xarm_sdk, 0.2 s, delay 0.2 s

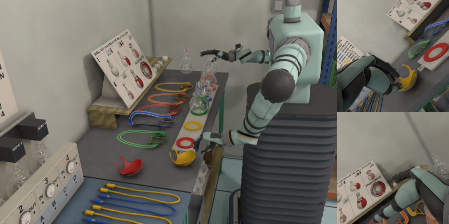R 372 -299 1023, 77 63 -12, 64 -76 13, 81, tips 13 -9 104, 20 88 105, 5 88 106. L 358 352 874, 49 -8 -87, -86 12 -50, 10, tips 13 -28 105, 20 -50 106, 5 -50 105. Base. Camera 270 1400 1596, 17 -87 -47, -98 -17 -5
right.set_servo_cartesian([371.9, -298.9, 1022.8, 133.7, -79.9, 86.0])
right.set_gripper_position(850)
right.move_thumb(12.9, -9.2, 103.6)
right.move_index(20.1, 87.5, 104.9)
right.move_middle(5.2, 87.9, 105.5)
left.set_servo_cartesian([357.6, 352.1, 874.4, -150.0, -0.3, -98.4])
left.set_gripper_position(109)
left.move_thumb(12.5, -27.5, 104.6)
left.move_index(19.5, -50.5, 105.7)
left.move_middle(4.9, -50.4, 105.0)
base.move(0.0, 0.0, 0.0)

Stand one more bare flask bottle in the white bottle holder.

right.set_servo_cartesian([346.8, -418.1, 1002.7, 135.9, -80.1, 72.1])
right.move_thumb(12.9, -9.3, 104.0)
right.move_index(19.6, 86.9, 105.4)
right.move_middle(5.2, 88.1, 105.5)
left.set_servo_cartesian([357.5, 352.1, 874.5, -150.0, -0.3, -98.4])
left.set_gripper_position(108)
left.move_thumb(12.6, -27.5, 104.7)
left.move_index(18.8, -50.8, 105.7)
left.move_middle(4.4, -49.8, 105.0)
